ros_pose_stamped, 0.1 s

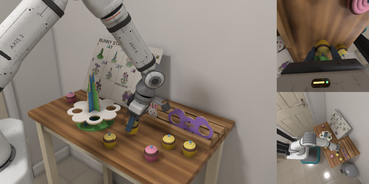R 529 69 56, -22 26 -94, -76 -65 0, 50. Base. Camera 210 -640 553, 40 81 -42, 90 -44 0
pose: {position: {x: 0.5291, y: 0.0686, z: 0.0555}, orientation: {x: -0.894, y: 0.413, z: 0.158, w: 0.072}}
gripper: {position: 0.0496}
base: {forward: 0.0000, left: 0.0000, turn_left: 0.000}

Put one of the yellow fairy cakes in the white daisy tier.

pose: {position: {x: 0.5300, y: 0.0688, z: 0.0783}, orientation: {x: -0.894, y: 0.412, z: 0.158, w: 0.072}}
gripper: {position: 0.0466}
base: {forward: -0.0001, left: 0.0000, turn_left: 0.001}
